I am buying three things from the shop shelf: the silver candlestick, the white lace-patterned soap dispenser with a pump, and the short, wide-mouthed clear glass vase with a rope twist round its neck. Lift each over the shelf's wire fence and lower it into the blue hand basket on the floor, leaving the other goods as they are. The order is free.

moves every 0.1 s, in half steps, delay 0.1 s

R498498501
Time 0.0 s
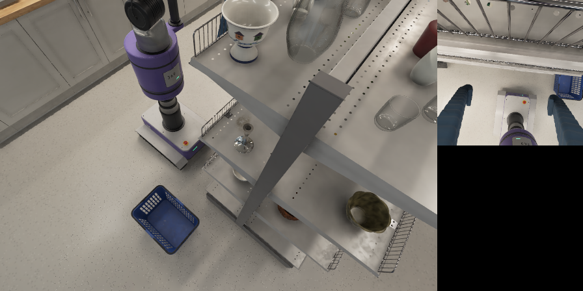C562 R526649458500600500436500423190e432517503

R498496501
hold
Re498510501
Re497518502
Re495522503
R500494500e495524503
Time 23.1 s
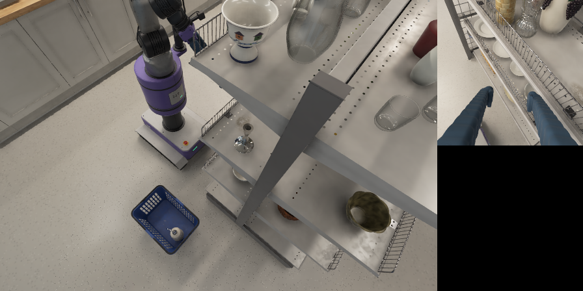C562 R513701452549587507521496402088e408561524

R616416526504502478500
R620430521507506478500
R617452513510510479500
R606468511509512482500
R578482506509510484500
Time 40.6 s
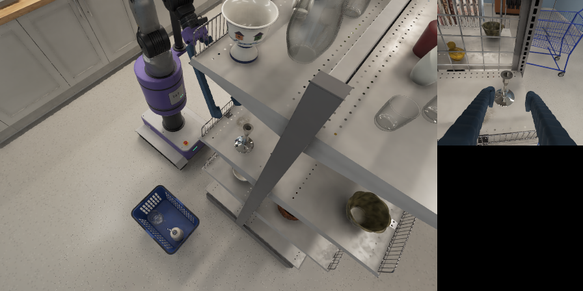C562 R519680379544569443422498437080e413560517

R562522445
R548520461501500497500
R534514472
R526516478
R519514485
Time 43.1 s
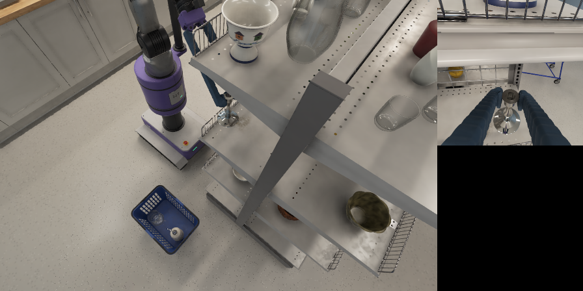C562 R514661380545565438418501442039e404561528

R363456521505534504500
R361482494505542504500
R366504464506548506500
R386522427506548508500
R409532402505542511500
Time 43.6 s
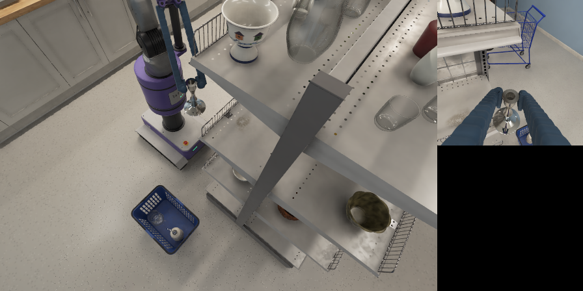C562 R479654382522569431405501470039e395565543

R435542395504528509500
R455546403504514507500
R470532429502506503500
R479518454
R488502479498502501500
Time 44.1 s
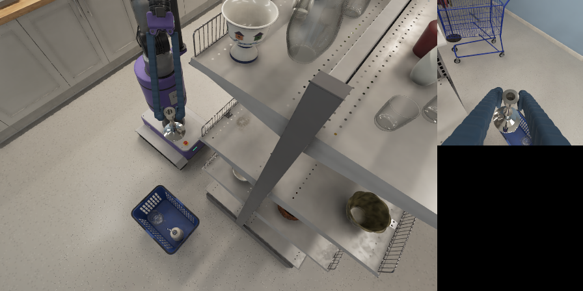C562 R464665358504574433401496490039e411560523

hold
hold
hold
R497510499504502499500
R494528499511504498500
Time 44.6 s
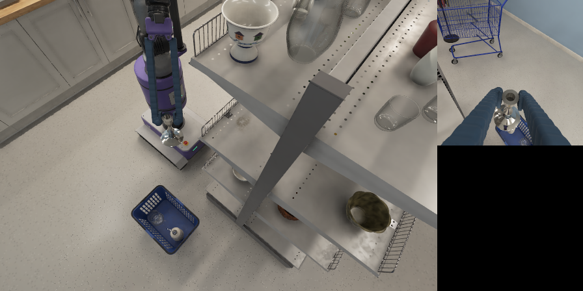C562 R462666355503574433401496491039e413560520

R494558494519504497500
R493584493524504496500
R487606484522500500500
R481618479518494502500
R477626472513490501500
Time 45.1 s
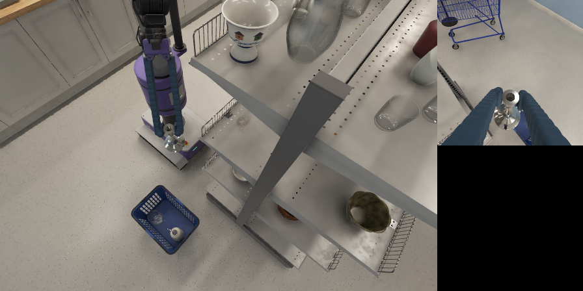C562 R461685353504585447400500492039e420560505

R473628467507488500500
R475626466501488502500
R477624465499492503500
R477624465
R475626466497500502500
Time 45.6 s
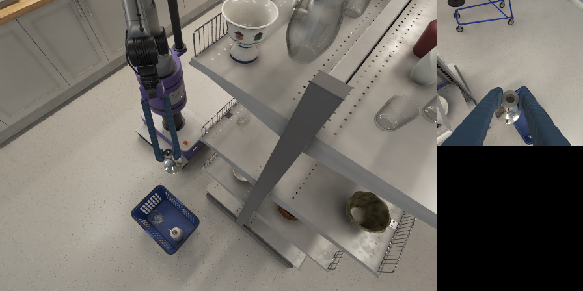C562 R454721344509588453402501482039e425563478

R472628468497502502500
R471628471
R467628472500504500500
R463626477500506500500
R462624475498508501500
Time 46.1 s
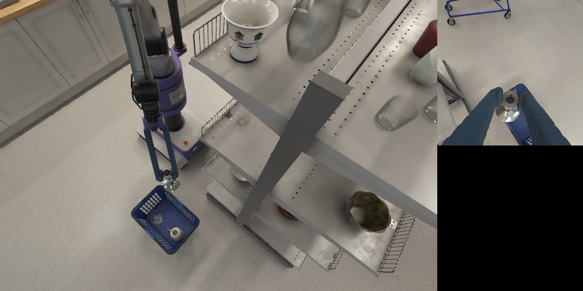C562 R447758335508588452401500484039e429575445

R462624472499508503500
R466624474
R467622479500504500500
R472622483
R477622487
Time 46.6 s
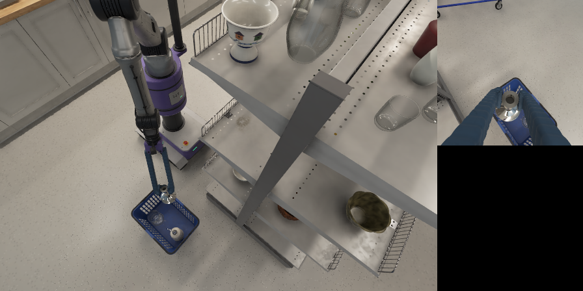C562 R438793328505588452401500489039e428598413

R476624489498498501500
R475622488498494501500
R473622484500490500500
R474622486502488499500
R477624487499486498500
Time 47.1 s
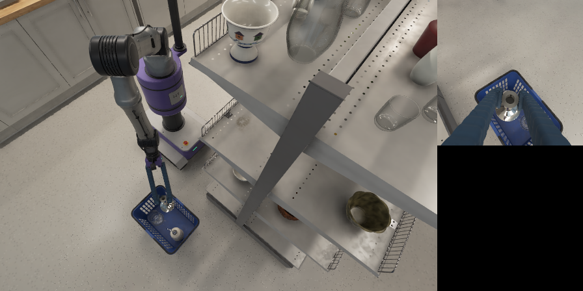C562 R430829324506588452401499485039e423629388

R479626487497484499500
R482628488498482501500
R481628489500480500500
R479624487500480500500
R481612489497482499500
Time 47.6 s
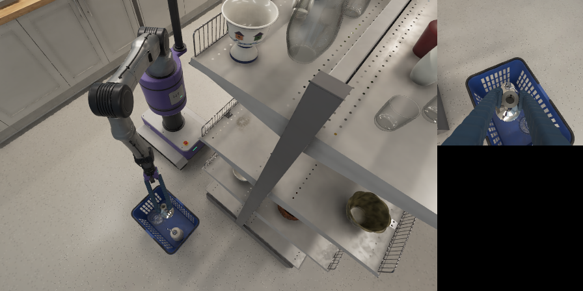C562 R424865320514588454405500470039e409664372

R488598489498484501500
R498594489498484501500
R503594493498484501500
R507592496496482501500
R513590498497482499500
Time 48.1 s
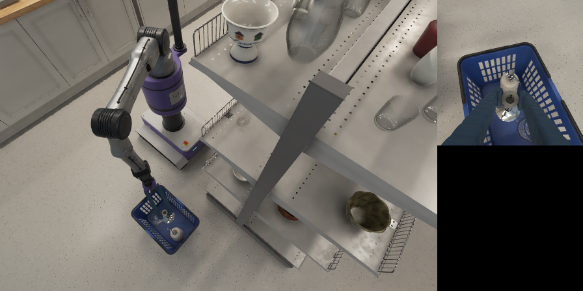C562 R421896317522588457411500455039e399694368

R517588501498484501500
R519584504498486501500
R519576504498490501500
R516566506500492500500
R508550504
